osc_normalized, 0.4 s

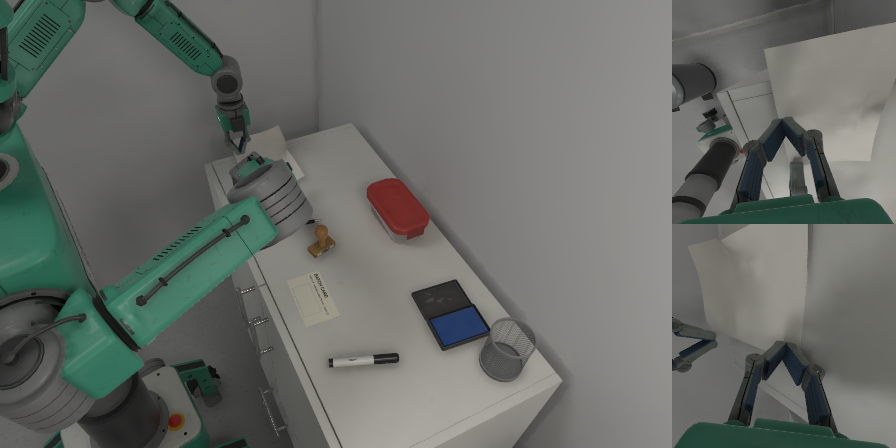R 518 189 834, 25 60 -76, -29 -71 -65, 0. L 535 300 874, 0 0 -100, 99 -15 1, 0. Base. Camera 161 -704 1709, 38 56 -73, 83 -56 1

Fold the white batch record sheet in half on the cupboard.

[0.000, 0.000, 0.000, 0.000, 0.000, 0.000, 1.00, 0.014, -0.002, -0.002, 0.000, 0.000, 0.000, 1.00, 0.000, 0.000, 0.000]
